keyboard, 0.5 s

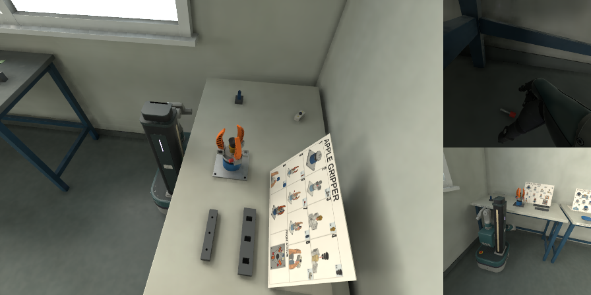R 257 1595 933, 19 93 33, 86 0 -50, 71, tips 20 -12 123, 16 105 124, 6 44 75, -10 40 68, -23 39 63. Base. Camera 1653, -1 79 61, 100 1 0

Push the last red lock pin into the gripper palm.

> d1 f16 w1 x25 thumb -3 19 -3 index -1 -18 -3 little 0 0 -1
